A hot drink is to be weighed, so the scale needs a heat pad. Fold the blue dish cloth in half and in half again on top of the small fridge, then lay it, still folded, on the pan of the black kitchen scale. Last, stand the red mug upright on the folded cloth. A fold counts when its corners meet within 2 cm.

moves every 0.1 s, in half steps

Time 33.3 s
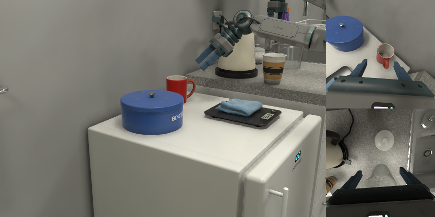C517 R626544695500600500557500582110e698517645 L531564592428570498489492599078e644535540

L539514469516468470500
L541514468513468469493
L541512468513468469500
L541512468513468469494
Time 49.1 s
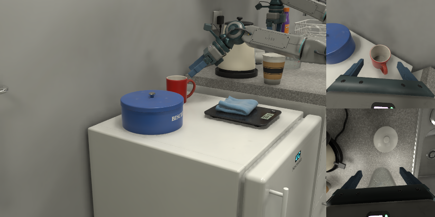C517 R626557695500600500557500582110e698529645 L523571596426567506508500600098e639543540

hold
hold
hold
L489510500
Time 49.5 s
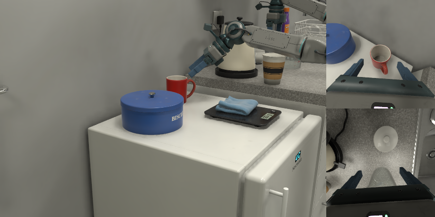C517 R626557695500600500557500582110e698529645 L523571596426567506508500600098e639543540

L477522501
L464532502
L460536503
R502498499 L458534502502502499500
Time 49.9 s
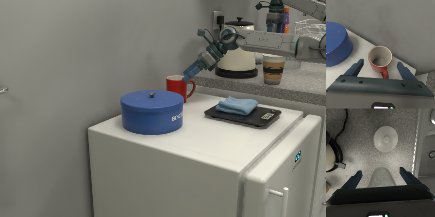C517 R626557695500600500557500582110e698529645 L517577596426567506508500600098e634538542

L460534501
L461534501
L468530500
L480518499
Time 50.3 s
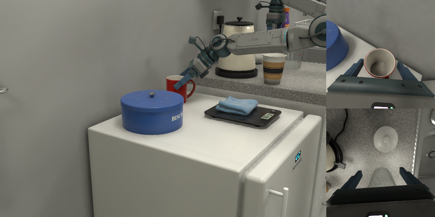C517 R626557695500600500557500582110e698529645 L509583597426567507509500600098e626526545

L493506499
hold
L506494498500500500460
L507494495500500500460
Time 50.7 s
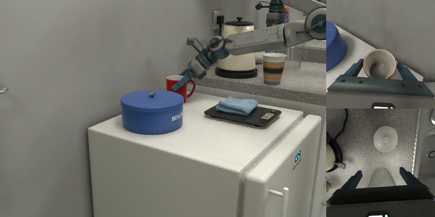C517 R626557695500600500557500582110e698529645 L508584597426567507509500600098e623521546

L507494495500500500460
hold
L507494495500500500460
L507496497500500500460
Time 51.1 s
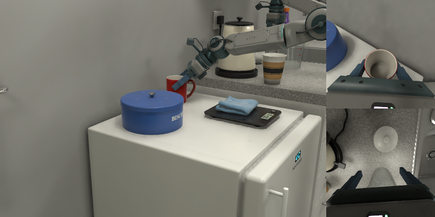C517 R626557695500600500557500582110e698529645 L508584597426567507509499600078e623521546

L507496497500500500490
L507496497500500500490
L507496497500500500490
hold
hold
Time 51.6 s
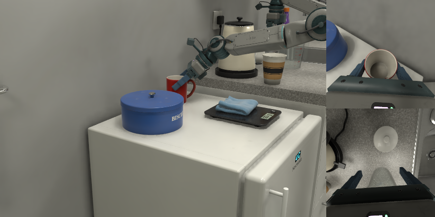C517 R626557695500600500557500582110e698529645 L508584597426567507509499600078e623522546

hold
hold
L509480494
L510462494
L511442491
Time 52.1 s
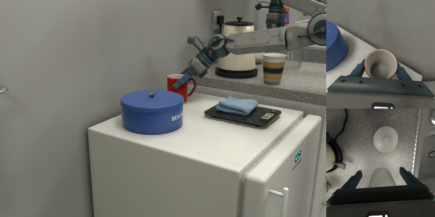C517 R626557695501600500557500582110e698529645 L509582597426567507509499600078e625525545

L513430488
L516432487
L515440489
L510460494
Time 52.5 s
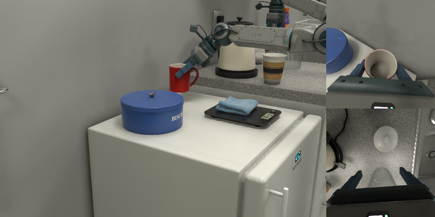C517 R626557695500600500557500582110e698529645 L511572595426567507509499600078e628532542

hold
L502490499
hold
hold
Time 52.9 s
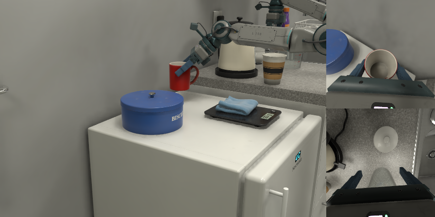C517 R626557695501600500557500582110e698529645 L511570595426567507509499600078e629532542

hold
hold
hold
L506492498
hold
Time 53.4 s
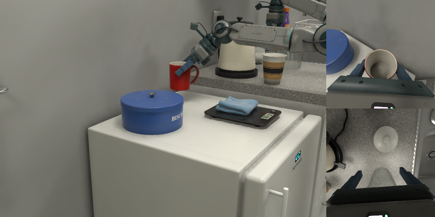C517 R626557695501600500557500582110e698529645 L511570595426567507509499600078e629532542

hold
L504494498
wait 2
L524486486
L544480469
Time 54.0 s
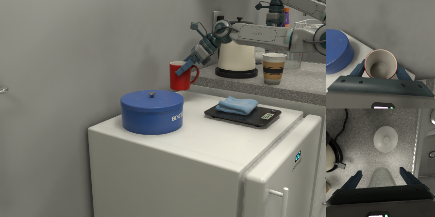C517 R626557695501600500557500582110e698529645 L512570595426567507509499600078e629533541

L569474452
L580474441
L588476436
L589482433
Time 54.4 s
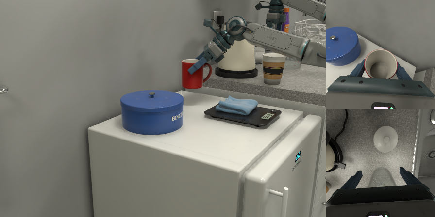C517 R626557695501600500557500582110e698529645 L524566586426567507509499600078e640547533

L591488432
L593492432
L595494431
L595492431
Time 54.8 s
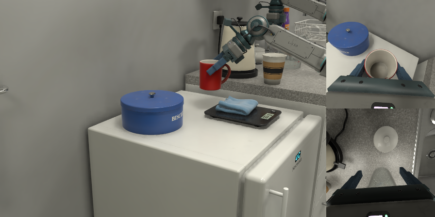C517 R626557695501600500557500582110e698529645 L539565575426567507509499600078e651558522

L595494431
L592496434
L582510441
L565524454
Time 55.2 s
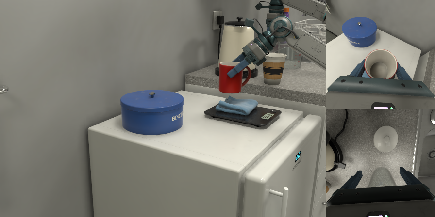C517 R626557695501600500557500582110e697529645 L555565563426567507509499600078e663566512

L540540471
L520546485
L507542495
L504532498
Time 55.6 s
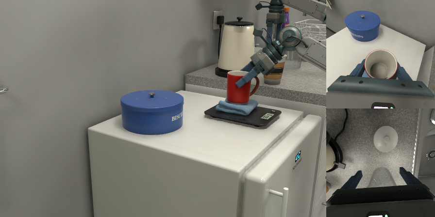C517 R626557695501600500557500582110e697529645 L559573560426567507509499600078e669569507

L504516500
hold
hold
hold
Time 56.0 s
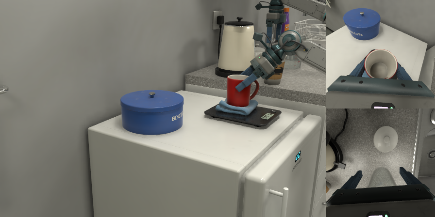C517 R626557695500600500557500582110e697529645 L560575560426567507509499600078e670569506

L502498499
hold
hold
L502498499
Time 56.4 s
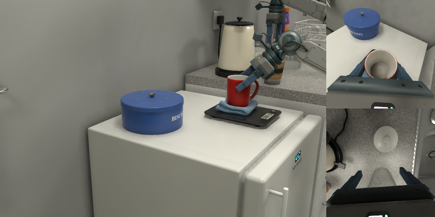C517 R626557695501600500557500582110e697529645 L560575560426567507509499600078e670569506

L502502499500500500526
hold
hold
hold
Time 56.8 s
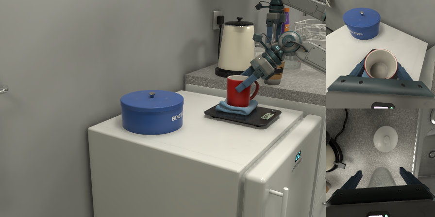C517 R626557695500600500557500582110e697529645 L560576560426567507509499600090e670569506

hold
hold
L504494500
L518482497
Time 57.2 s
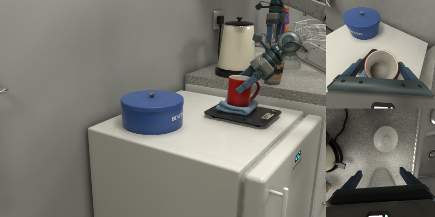C517 R626557695500600500557500582110e697529645 L560576560426567507509499600104e670569506

L533468497
L552454494
L562442494
L569438494
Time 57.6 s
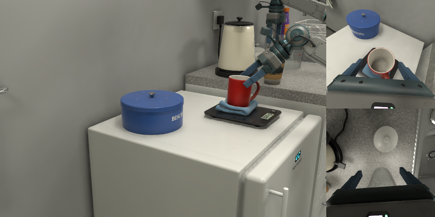C517 R626557695501600500557500582110e697529645 L567569559426567507509499600104e675570507

L569438494
L561444495
L550452495
L533470495
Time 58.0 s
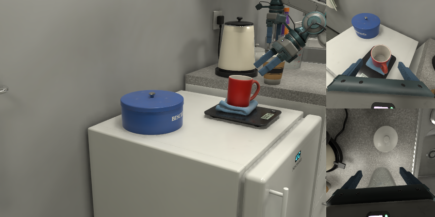C517 R626557695500600500557500582110e697529645 L577560558426567507509499600104e681571510

L516484498
hold
hold
hold
hold
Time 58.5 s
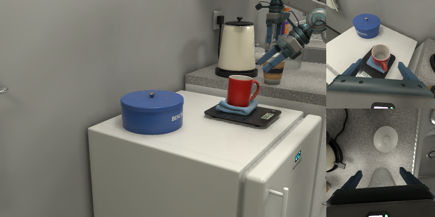C517 R626557695500600500557500582110e697529645 L579558558426567507509499600104e682571511

L500498500
L500500500
hold
hold
hold
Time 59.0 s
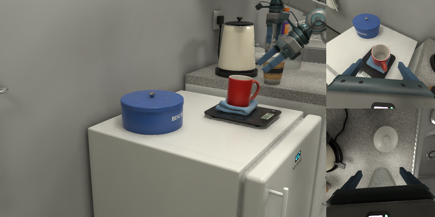C517 R626557695500600500557500582110e697529645 L579559558426567507509499600104e682571511

hold
hold
hold
hold
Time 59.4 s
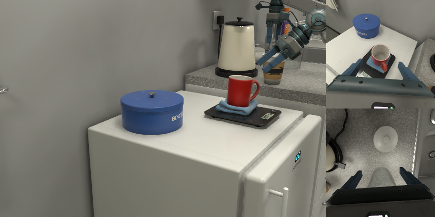C517 R626557695500600500557500582110e697529645 L579559558426567507509499600104e682571511

hold
hold
hold
hold
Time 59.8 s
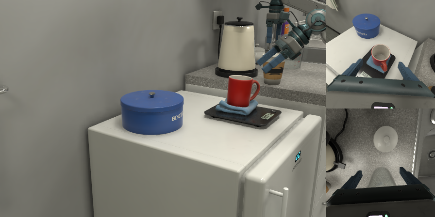C517 R626557695500600500557500582110e697529645 L579559558426567507509499600104e682571511

done
